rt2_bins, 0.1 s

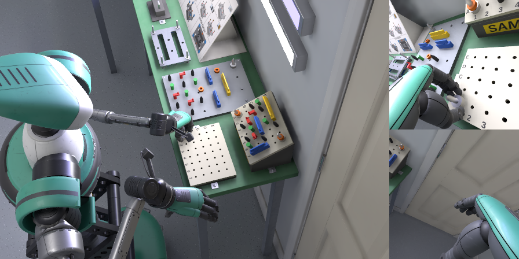R 350 -225 340, 0 0 -100, 100 0 0, 96, tips 15 -12 123, 21 106 124, 4 106 125, -13 107 122, -28 104 102. L 371 211 26, 2 0 -100, -62 -78 -1, 19, tips 14 -27 124, 24 -61 126, 7 -62 126, -10 -40 66, -22 -39 60. Base. Camera 336 -831 1652, 4 55 -84, 99 -14 -4

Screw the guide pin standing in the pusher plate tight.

0 128 128 128 128 128 128 0 128 128 128 128 128 128 128 128 128 128 128 128 128 128 128 128 128 128 128 128 127 214 128 125 128 127 130 127 128 125 128 128 128 128 128 128 128 128 128 128
